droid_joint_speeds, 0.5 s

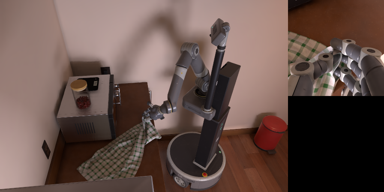R joints -63 25 28 119 130 -70 57, 265 482 996, 67 7 -73, 16 -99 5, 0, tips 0 -6 176, 30 -2 175, 0 15 181, -30 0 175. Torso joints 754. Camera -479 1373 2166, 50 -58 -64, -77 -64 -1

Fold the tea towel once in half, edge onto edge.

[-0.11, 0.20, -0.07, -0.16, 0.15, -0.25, 0.03, 1.00, 0.000, 0.000, 0.000, 0.000, 0.000, 0.000, 0.000, 0.000, 0.000, 0.000, 0.000, 0.000, 0.000]
